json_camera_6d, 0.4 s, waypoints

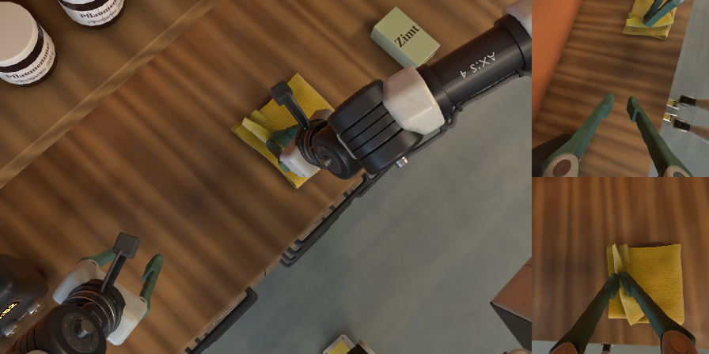R 22 -58 922, -35 -6 94, 61 -77 18, 3. L -181 116 773, 12 -24 96, 78 62 6, 27. Camera 926, 0 -23 -97
{"right": {"position": [0.022, -0.058, 0.922], "rotation": [-0.709, -0.637, -0.302, 0.613, -0.769, 0.183], "gripper": 0.003}, "left": {"position": [-0.181, 0.116, 0.773], "rotation": [0.610, -0.748, -0.259, 0.784, 0.618, 0.060], "gripper": 0.027}}

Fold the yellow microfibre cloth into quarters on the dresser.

{"right": {"position": [0.016, -0.051, 0.921], "rotation": [-0.705, -0.639, -0.307, 0.613, -0.767, 0.188], "gripper": 0.030}, "left": {"position": [-0.181, 0.116, 0.773], "rotation": [0.610, -0.749, -0.259, 0.784, 0.618, 0.060], "gripper": 0.027}}
